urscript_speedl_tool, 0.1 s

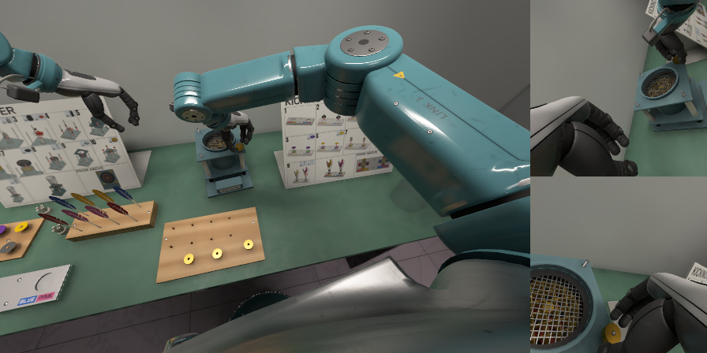R -82 371 409, 0 100 0, 61 0 79, 32, tips 14 23 124, 21 70 125, 4 70 125. L -357 279 384, 0 100 0, -57 0 -82, 19, tips 15 -30 125, 21 -64 126, 4 -64 125. Base. Head -19 53. Camera 532, 0 80 61, 100 0 0

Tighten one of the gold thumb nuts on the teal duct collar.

speedl(in_tool([-0.011, -0.008, 0.002, 0.00, 0.01, -1.66]), a=5) # right
rq_move(171) # right
set_thumb([0.000, 0.000, 0.000]) # right
set_index([0.000, 0.000, 0.000]) # right
set_middle([0.000, 0.000, 0.000]) # right
speedl(in_tool([0.000, 0.000, 0.000, 0.00, 0.00, 0.00]), a=5) # left
rq_move(203) # left
set_thumb([0.000, 0.000, 0.000]) # left
set_index([0.000, 0.000, 0.000]) # left
set_middle([0.000, 0.000, 0.000]) # left
set_base([0.000, 0.000, 0.00])
set_head([0.00, 0.00])
